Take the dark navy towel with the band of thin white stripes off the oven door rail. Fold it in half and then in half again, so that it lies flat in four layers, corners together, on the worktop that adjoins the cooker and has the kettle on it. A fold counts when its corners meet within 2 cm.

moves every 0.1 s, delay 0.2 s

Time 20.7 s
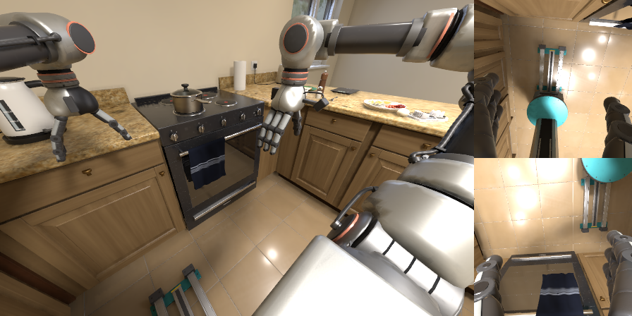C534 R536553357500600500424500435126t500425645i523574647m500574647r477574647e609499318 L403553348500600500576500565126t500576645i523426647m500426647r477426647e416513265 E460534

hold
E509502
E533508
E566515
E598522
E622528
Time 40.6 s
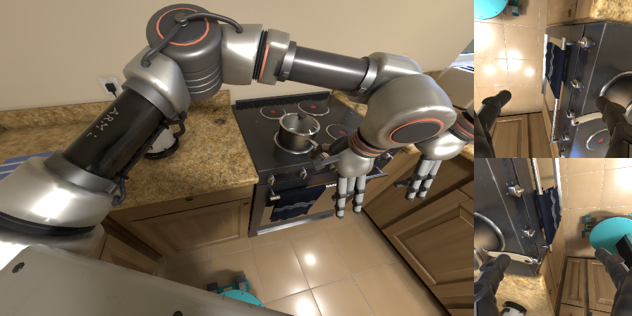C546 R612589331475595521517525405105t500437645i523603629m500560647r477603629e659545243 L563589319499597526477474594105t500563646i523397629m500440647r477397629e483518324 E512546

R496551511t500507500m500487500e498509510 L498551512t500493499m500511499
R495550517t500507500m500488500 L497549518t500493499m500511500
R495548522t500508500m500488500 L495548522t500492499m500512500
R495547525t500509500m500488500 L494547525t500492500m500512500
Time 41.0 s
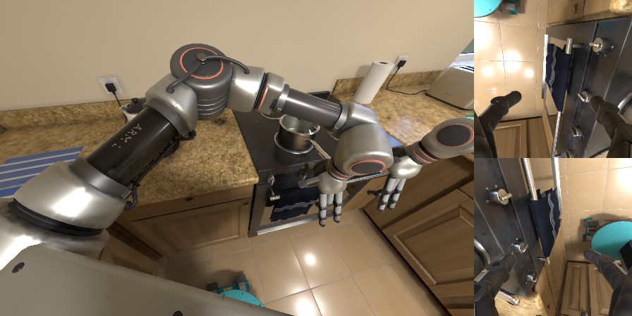C546 R610611335474595520517525405083t500444645i523603629m500545646r477603629e658551246 L562611324499597526477474594085t500556645i523397629m500454646r477397629e485529327 E512546

R495546526t500509500m500490500 L494546526t500491500m500511500
R495543524t500510500m500495500 L494542524t500491500m500505500
R495538521t500509500m500497500 L495538521t500491500m500504500
R496528517t500509500m500498500 L496529516t500491500
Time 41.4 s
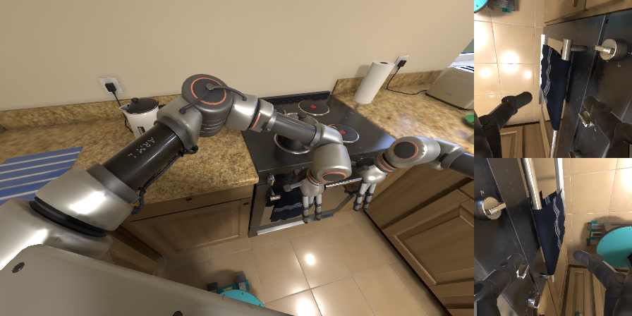C546 R608632345474595520517525405062t500453645i523603629m500532647r477603629e654557257 L560632334499597526477475594063t500547645i523397629m500467647r477397629e485543330 E512546

R497518512t500511500 L497519510t500489500
R499509506t500503499m500493499 L498509505t500497500m500506499
Rt500511498i500497502m500481495r500497502 L500502502501500500500t500490498i500503502m500519495r500503502
Rt500504500i500500499m500501500r500500499 Lt500496500i500500499m500499500r500500499
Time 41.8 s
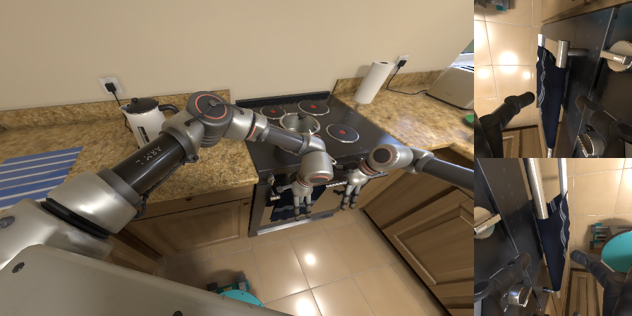C546 R606643352474594520517525405049t500463645i523603629m500530647r477603629e650563265 L558643340499597526477475594050t500537645i523397629m500469647r477397629e484552331 E512546

Ri500501499r500501499 Lt500493499i500501500m500504499r500501500
Lt500499500i500498498m500490502r500498498
Li500499500r500499500
R500505503501500499500t500505500m500496500 L499505502501500500500t500496500i500498499m500502501r500499499
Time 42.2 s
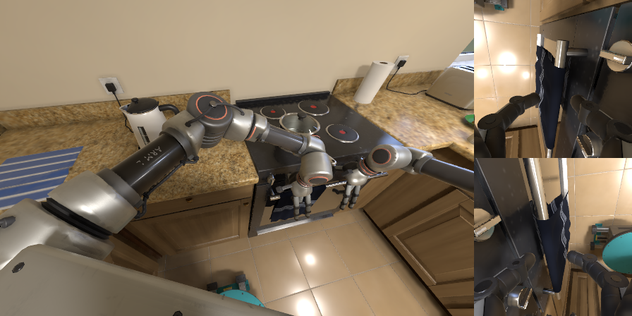C546 R606643352474594521517525405041t500468645i523602629m500527646r477602629e650564266 L558643341499596527477474594037t500531644i523399630m500476645r477399630e484552332 E512546

R500515508504500498500 L498515506504500501500m500504501
R501522511506501498500t500505500 L497522509505499501500
R502524512506501498500t500501500m500499500 L497524511505499501500t500496500m500503500
R501519509505501499500t500505499i500498502m500494499r500498502 L498518509504500501500t500500501
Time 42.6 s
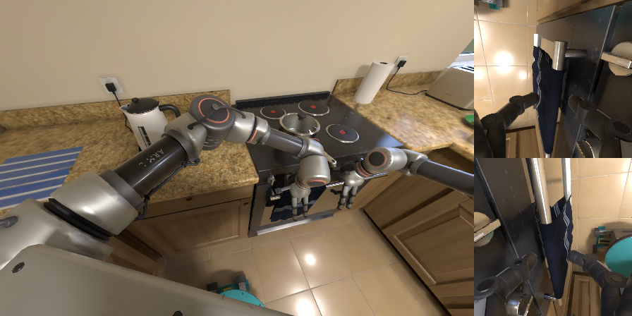C546 R606648354476594524517529406036t500471645i523603629m500526646r477603629e649565267 L558648343498595530477470593035t500528644i523397629m500476647r477400632e485553331 E512546

Rt500503500i500499500m500499501r500499500 L499509503t500496500i500501501m500508498r500497497
R500501501t500504499m500495499 Lt500499500i500500499m500501500r500496496
Rt500510497i500497502m500487496r500497502e500495501 L500499500501500500500t500497499m500504499
Rt500501500i500502498m500500501r500502498 Lt500499500i500498498m500497501r500496496
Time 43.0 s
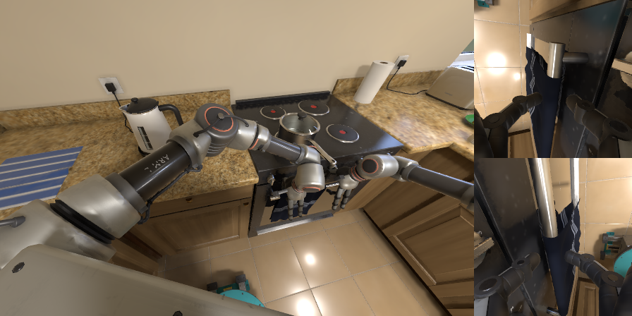C546 R606654357477593529516533407030t500475645i523601631m500523646r477601631e648569268 L557654345497594534477466591028t500526645i523398630m500480646r477402633e487558330 E512546

Ri500502498m500504502r500502498 Li500498498
Ri500506495m500507502r500506495
Li500496496
Ri500506494r500506494 Li500496496
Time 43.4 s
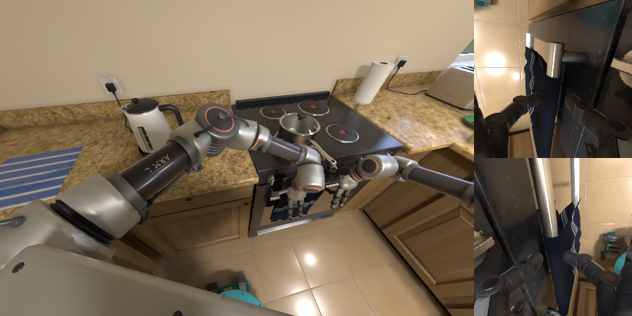C546 R606654357477593530516534407025t500478644i523597634m500521647r477597634e648568269 L557654346497594535477466591028t500524644i523401632m500479647r477403634e487558330 E512546

Ri500503497r500503497 Lr500496497
hold
Ri500503497r500503497
R499504501 L500504501r500496496e497508501
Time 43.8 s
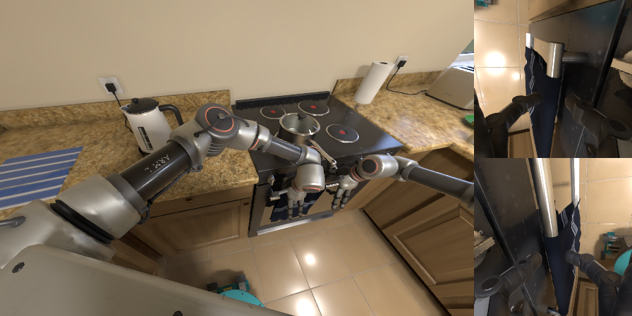C546 R606654357477593530516534407028t500477645i523601631m500522647r477601631e648568269 L557654346497594535477466591029t500524645i523401632m500478647r477403634e487558330 E512546

R497511504 L499512504e496519501
R496517506 L499519507r500496497e495523500
R495519507 L499521508r500497498
R496517506 L500518506r500497497
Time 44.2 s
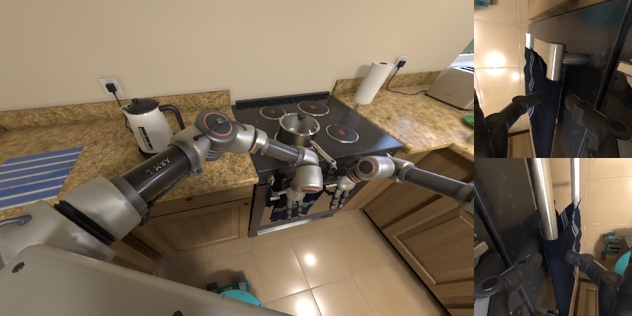C546 R606657358477593530516534407028t500477645i523600631m500522647r477600631e647570270 L557656347496594535477466591029t500524645i523401632m500478647r477401632e486562330 E512546

R497512504 L500512504
R499508501501500499500t500501500i500502498m500499500r500502498 L500508501i500497497m500501499
R499504498t500505499i500501499m500492498r500501499 L500504499t500496499i500497498m500507498r500499499
R500502496500500500500t500501500i500502498m500498500r500502498 L501501496t500499500i500496497m500502500r500497497
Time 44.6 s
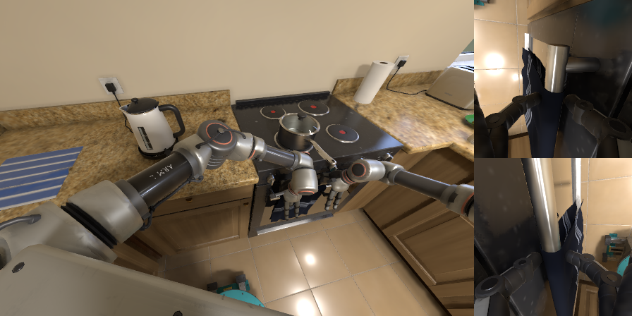C546 R604664361477593530516534407028t500477645i523600631m500522647r477600631e644574273 L556664349496594535477466591029t500524645i523401632m500478647r477400632e486568329 E512546

R501501496t500506498i500501499m500491497r500501499 L502501495t500498499m500503499r500497497
R501500496t500512496i500498501m500486495r500498501 L501500496t500492498i500501501m500510497r500500499
R502498497i500495504m500486495r500495504 L501498497t500487496i500506505m500517494r500503503
R502497497t500512497i500494504m500492498r500494504 L500496498t500485496i500508506m500516494r500505504
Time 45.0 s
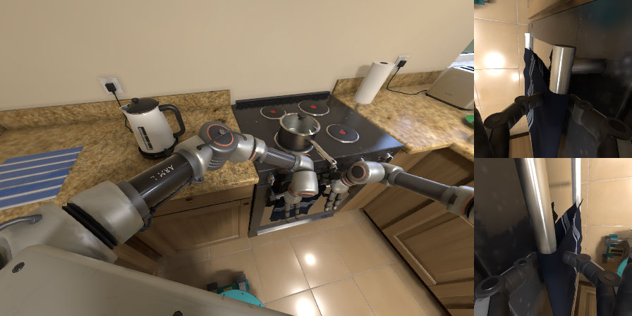C546 R604665359478593530516534407021t500477645i523599633m500516645r477599633e644574272 L557665348497594535477465591025t500525645i523399630m500482645r477401632e487569328 E512546

R502495496t500510498i500496503m500495499r500496503 L501494497t500487496i500508506m500512496r500505504
R502495496t500508498i500498501m500497499r500498501 L501494496t500490497i500507505m500508497r500505504
Rt500507498i500501499m500498499r500501499 L501495496t500492498i500507504m500506498r500505503
Rt500507498i500504497m500499500r500504497 Lt500493499i500507504m500504499r500503502
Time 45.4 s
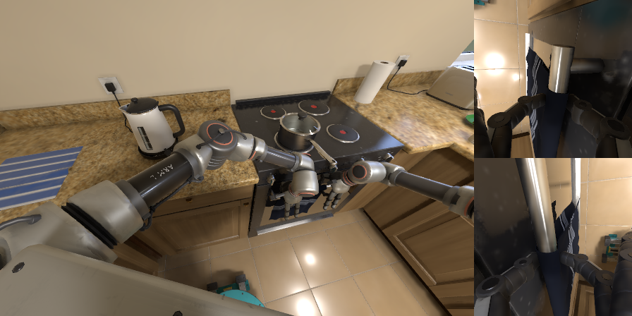C546 R604664359478593530516534407020t500476646i523589640m500515645r477589640e645573271 L557664347496594535477466591020t500523645i523407637m500485645r477407637e486568328 E512546

Rt500506498i500507495m500501500r500507495 Lt500494499i500504502m500502500
Rt500505499i500509493r500509493 Lt500495499m500501500
Ri500509493m500502501r500509493 Li500497498r500497498
Ri500509493r500509493 Li500494496m500500499r500495496
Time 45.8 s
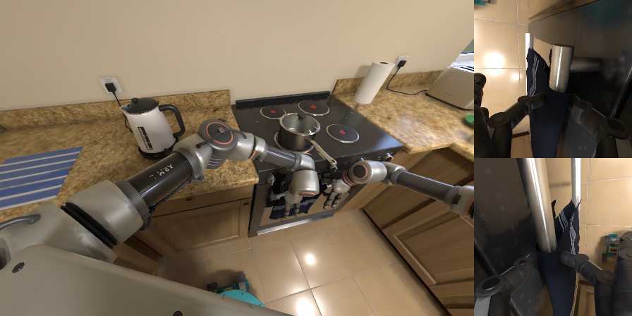C546 R604663359478593530516534407021t500476646i523589640m500515645r477589640e645573271 L557663347497594535477465591022t500524646i523414641m500485646r477410639e486568329 E512546

Rt500505499 Li500492495m500499500r500494495
Ri500507494m500501500r500507494 Lt500496499i500493495r500495496
Rt500503499m500503500 Li500494496
Li500495497r500497498
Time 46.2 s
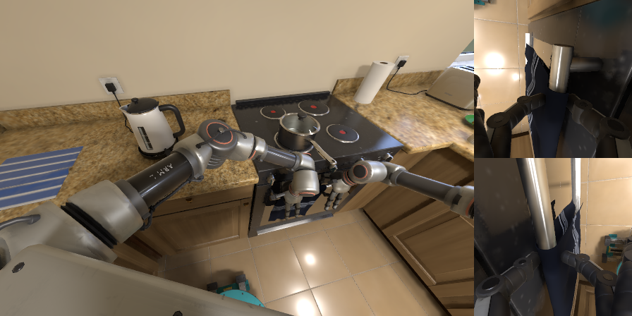C546 R604663359478593530516534407023t500476646i523594636m500517646r477594636e645573271 L557663347497594535477465591022t500524646i523409638m500485646r477407637e486568329 E512546

Rt500504498i500505496r500505496 Li500496497r500497498
Rt500505498 Li500498498m500499500r500498498
Ri500504497r500504497 Lr500498499
Rt500506498i500504496r500504496 Li500498499r500498498
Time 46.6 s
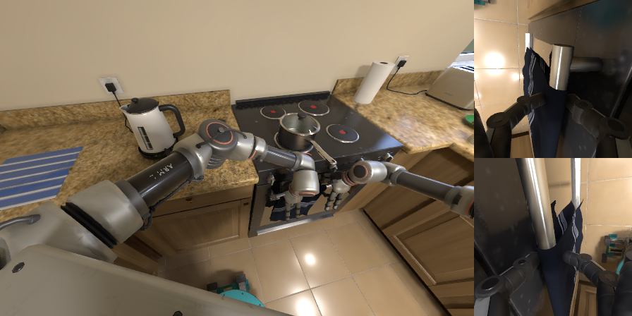C546 R604663359478593530516534407027t500475646i523597634m500520646r477597634e645573271 L557663347497594535477465591023t500524646i523402633m500484646r477401633e486568329 E512546

Rt500507498i500504497r500504497
Li500499499r500498498
Rt500507498
Rt500508498
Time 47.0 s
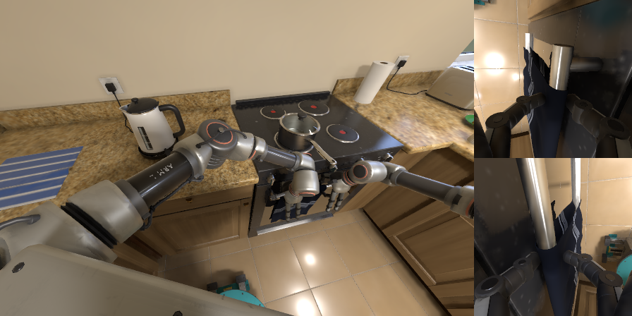C546 R604663359478593530516534407026t500476645i523601630m500520646r477601630e645573271 L557663347497594535477465591024t500524646i523400631m500483646r477400631e486568329 E512546

hold
Rt500508498
Rt500509498
hold
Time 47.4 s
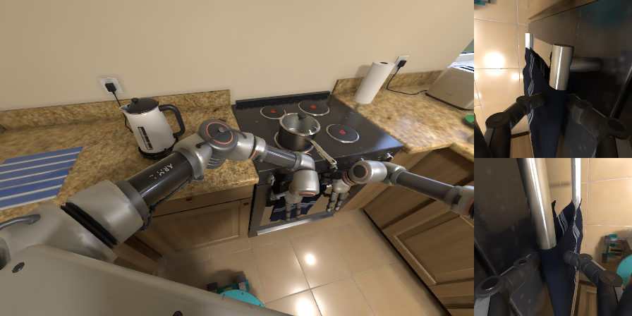C546 R604663359478593530516534407026t500476645i523602629m500520646r477602629e645573271 L557663347497594535477465591024t500524646i523400631m500483646r477399631e486568329 E512546

hold
hold
Rt500509497
hold
hold
Rt500510497
hold
hold
hold
Li500499500
Rt500510497
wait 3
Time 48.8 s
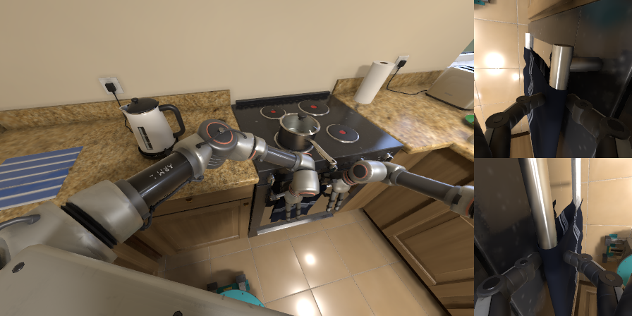C546 R604663359478593530516534407024t500478645i523602629m500520646r477602629e645573271 L557663347497594535477465591024t500524646i523399630m500483646r477399631e486568328 E512546

hold
hold
hold
hold
Rt500510496
hold
hold
hold
hold
Rt500510497
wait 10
Rt500507498
Rt500502499m500496500 Lt500492498m500506499r500501501
Rt500501500 Lt500487496i500503502m500514495r500506504
Rt500501500m500496500 Lt500482493i500506505m500520491r500506505
Rt500501500m500496500 Lt500482493i500506505m500520491r500506505
Rm500496500 Li500506505r500507505
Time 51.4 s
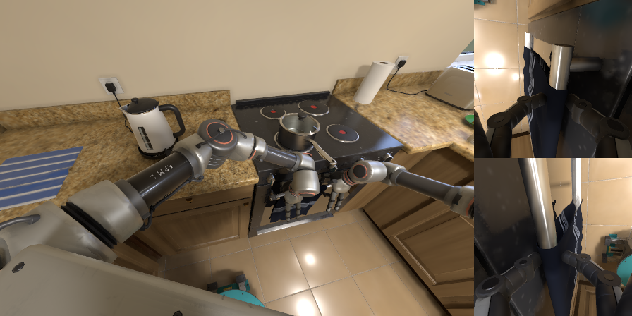C546 R604663359478593530516534407023t500477645i523602629m500518646r477602629e645573271 L557663347497594535477465591022t500524646i523399631m500485646r477400631e486568329 E512546

Rm500496500 Li500506505
Rm500495500 Li500506504r500507504
Rt500502499m500495500 Lr500507504
Rm500494499 Li500503502r500507504
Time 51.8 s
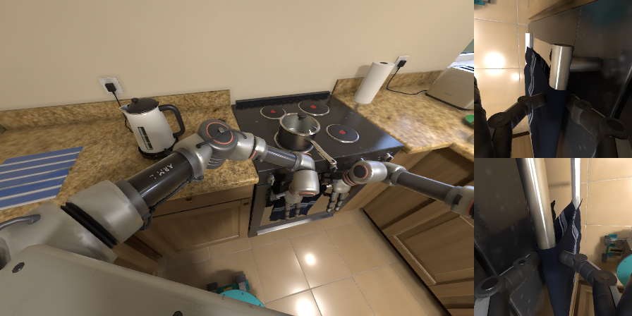C546 R605663359478593530516534407021t500475646i523602629m500514647r477602629e645573271 L557663347497594535477465591021t500523645i523406636m500485646r477408637e486568329 E512546

Rm500493499 Li500504502r500507504
Rt500502499m500496499 Li500504502r500507504
Rt500507498i500499501m500491496r500499501
Rt500513496i500494505m500483492r500494505 Li500504502
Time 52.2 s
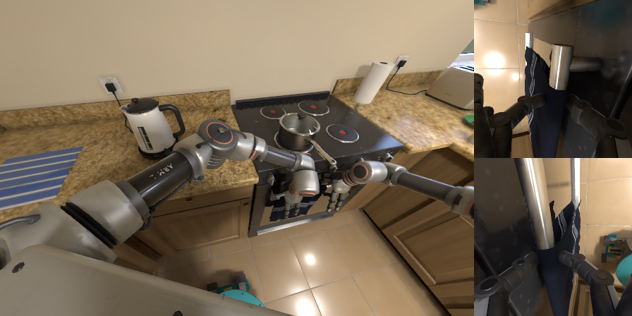C546 R605663359478593530516534407021t500474645i523602629m500513648r477602629e645573271 L557663348497594535477465591021t500523645i523412640m500485646r477417642e486568329 E512546

Rt500518494m500475487 Li500505502
Ri500494505m500476488r500494505
Ri500494505r500494505 Li500504502
Ri500493505r500493505 Li500503501
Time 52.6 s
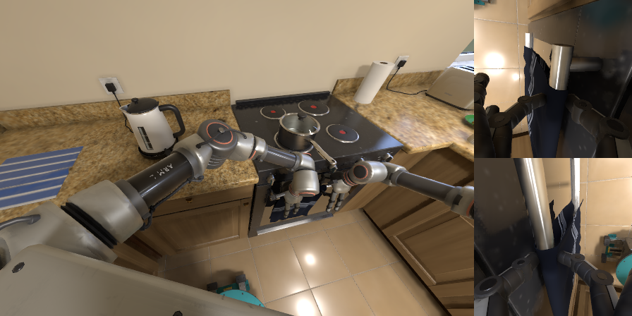C546 R605663358478593530516534407019t500474645i523598633m500512647r477598633e645573271 L557663348497594535477465591021t500523645i523417643m500485646r477422645e486568329 E512546

Ri500493505r500493505
Ri500494504r500494504
Ri500494504r500494504
hold
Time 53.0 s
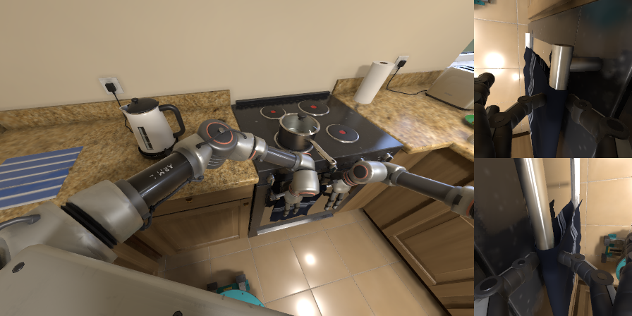C546 R605663358478593530517534407019t500475645i523591639m500512647r477591639e645573271 L557663348497594535477465591021t500523645i523422645m500485646r477422645e486568329 E512546

hold
Ri500499500r500499500
hold
Ri500499500r500499500
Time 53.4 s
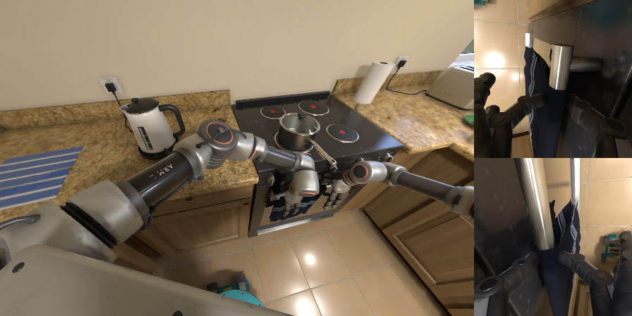C546 R605663359478593530517534407019t500475645i523585642m500512647r477585642e645573271 L557663348497594535477465591021t500523645i523423645m500485646r477422645e486568329 E512546

Ri500497501r500497501
Ri500496502r500496502
Ri500496502r500496502
Ri500496502r500496502
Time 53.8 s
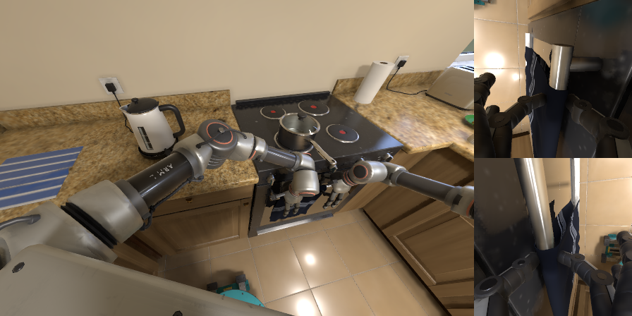C546 R605663359478593530517534407019t500475645i523583643m500512647r477583643e645573271 L557663348497594535477465591021t500523645i523423645m500485646r477422645e486568329 E512546

hold
hold
hold
Ri500499500r500499500
hold
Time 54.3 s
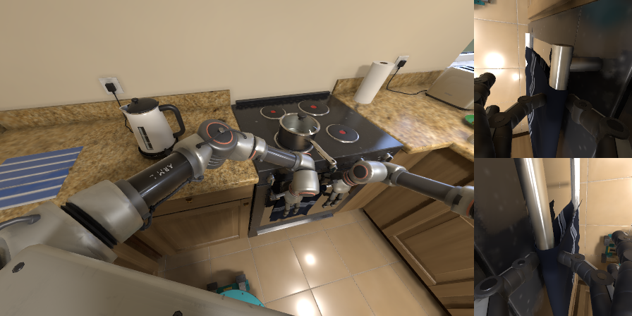C546 R605663359478593530517534407019t500475645i523579645m500512647r477579645e645573271 L557663348497594535477465591021t500523645i523423645m500485646r477422645e486568329 E512546

hold
hold
R500499499 L500498497
R501497499 L501496497
R501495498 L501494496
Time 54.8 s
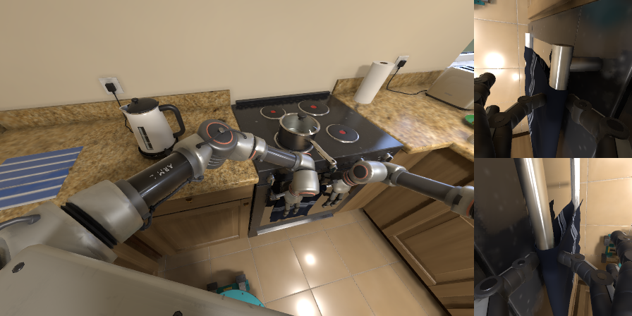C546 R605663358478593530517534407019t500475645i523577645m500512647r477577645e645573271 L557663347497594535477465591021t500523645i523423645m500485646r477422645e486568329 E512546

R501493498 L501492495
R501492497 L500491495
R501492497 L500493496t500483494m500517493
R502496499t500510497i500501500m500486493r500501500 L500497498t500490497i500499500m500506498r500499499
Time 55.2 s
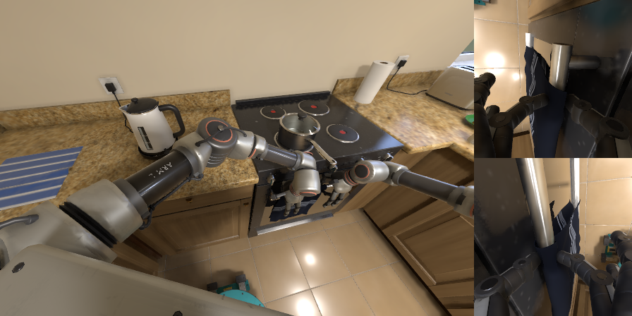C546 R605661358478593530516534407015t500477644i523577645m500510646r477577645e646572271 L557661347497594535477465591014t500521645i523423645m500490644r477422645e486567329 E512546

R502495500i500503499m500492497r500503499 L501495499t500491498i500498499m500505499r500498499
R502487497t500507498m500491496 L500487497t500490497m500507498
R501480494t500508498i500502499m500490496r500502499 L500480494t500489496m500509496r500499499
R502474493t500509497m500488494 L500473492t500488495m500511495r500501500
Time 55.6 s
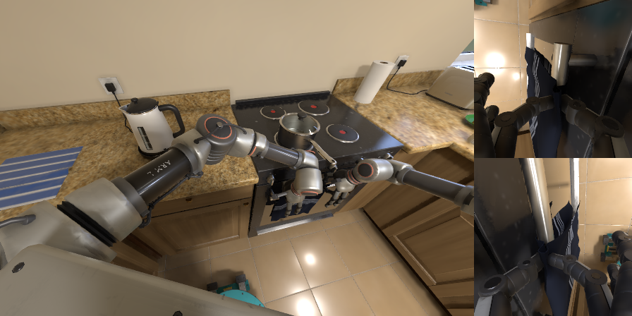C546 R606658357478593530516534407000t500483643i523579645m500500642r477579645e647570269 L557658345497594535477466591000t500514643i523421644m500497641r477421645e486564329 E512546

R503471493t500511496i500499500m500487493r500499500 L501471493i500501501
R503475495m500486493 L501475495r500501501
R503482496i500498501r500498501 L501481496
R501490498 L500490497
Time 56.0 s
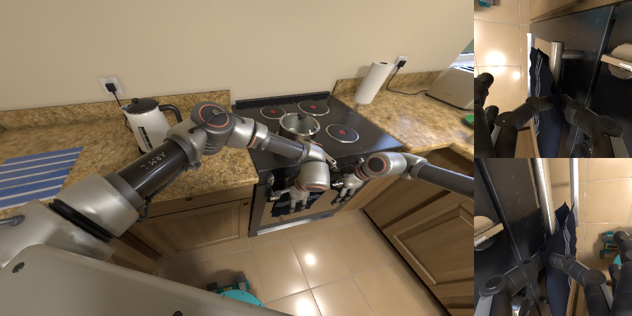C546 R607648355478593530516534407000t500483643i523580644m500500643r477580644e650565265 L557648343497594535477465591000t500513643i523421644m500496642r477421644e485557331 E512546

Rt500512496m500486492 L500497499i500501500r500501500
R500500500
Ri500499500r500499500
Rm500485492
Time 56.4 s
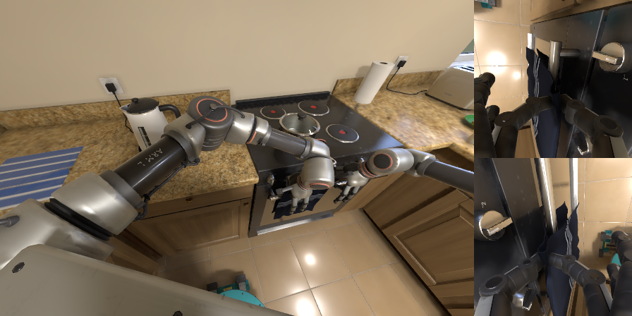C546 R607643354478593530516534407000t500483644i523578645m500500643r477578645e651563263 L557643342497594535477466591000t500513643i523422645m500496642r477422645e484554331 E512546

hold
Rt500512495
L500500499
hold
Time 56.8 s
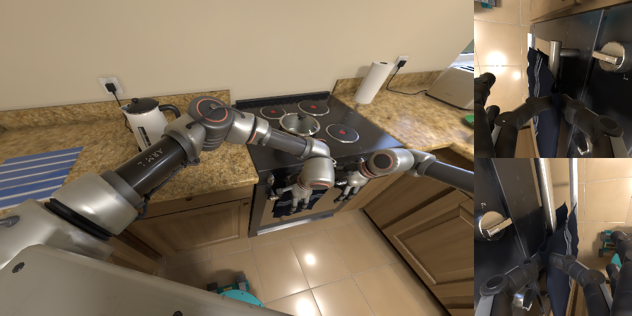C546 R607643353478593530516534407000t500483644i523577645m500500643r477577645e651563263 L557643342497594535477466591000t500513643i523423645m500496642r477422645e484554331 E512546

hold
hold
hold
Lm500512495
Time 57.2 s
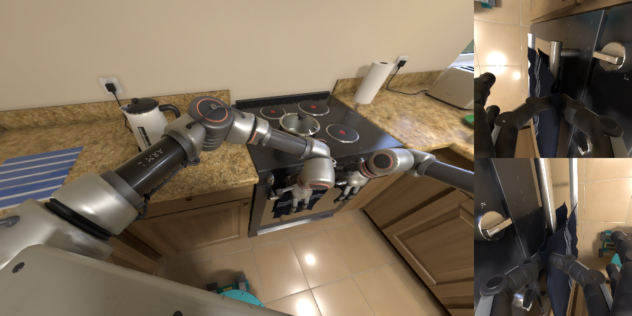C546 R607643353478593530516534407000t500483644i523577645m500500643r477577645e651563263 L557643341497594535477466591000t500513643i523423645m500496642r477422645e484554331 E512546

hold
hold
Lt500488495
hold
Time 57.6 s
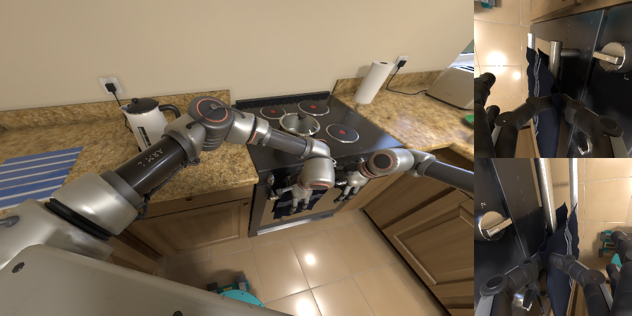C546 R607643353478593530516534407000t500483644i523577645m500500643r477577645e651563263 L557643341497594535477466591000t500513644i523423645m500496642r477422645e484554331 E512546

hold
hold
Lt500487495
hold
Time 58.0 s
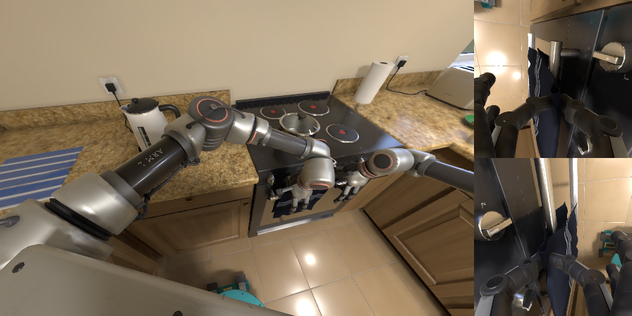C546 R607643353478593530516534407000t500483644i523577645m500500643r477577645e651563263 L557643341497594535477466591000t500513644i523423645m500496642r477422645e484554331 E512546

hold
Lm500513494
hold
Lt500487494
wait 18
R500492494 L499492496499501500500
R499483488499501501500 L499483491
R499472481498502501500 L498473484498502499500
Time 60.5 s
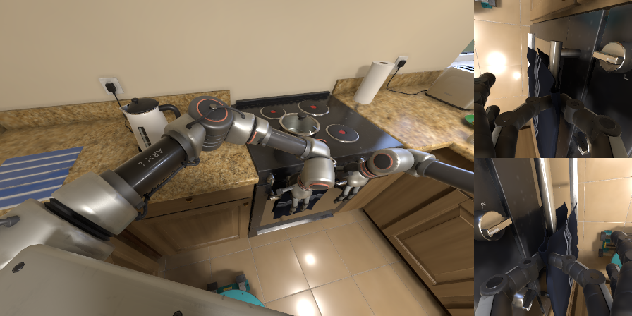C546 R607643353478593530516534407000t500483644i523577645m500500643r477577645e651563263 L557643341497594535477466591000t500513644i523423645m500496642r477422645e484554331 E512546

R498465475497502501500 L497465479497503499500
R497459471496502501500e510480476 L496460477497503500500
R497457470496503502500 L495457476497503500500
R495456470495504502500 L494456478497504500500
